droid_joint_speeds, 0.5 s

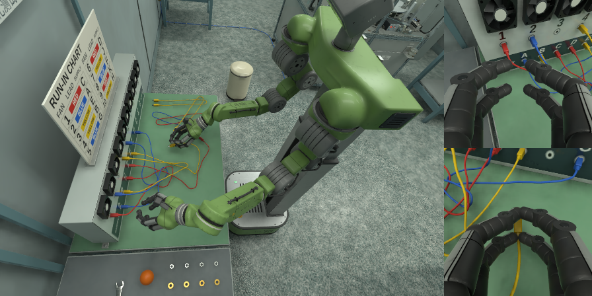R joints -18 -47 76 70 16 -48 98, 558 -31 60, 78 30 -55, 36 -93 0, 0, tips 18 -1 147, 18 8 147, -18 7 146, -18 -8 146. L joints 33 -19 92 42 70 -93 70, 619 349 218, 78 -29 -56, -34 -94 0, 15, tips 18 16 147, 18 -15 146, -18 -16 146, -18 16 146. Torso joints 700. Base. Camera 472 592 941, -13 -55 -82, -99 7 11

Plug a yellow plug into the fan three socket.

[-0.60, 0.71, 0.22, -0.53, -0.62, -0.75, 1.20, 1.00, 0.000, 0.000, 0.000, 0.000, 0.000, 0.000, 0.000, 0.000, 0.000, 0.000, 0.000, 0.000, 0.00, 0.00, 0.00, 0.00, 0.00, 0.00, 0.00, 0.88, 0.000, 0.000, 0.000, 0.000, 0.000, 0.000, 0.000, 0.000, 0.000, 0.000, 0.000, 0.000, 0.000, 0.000, 0.000, 0.000]
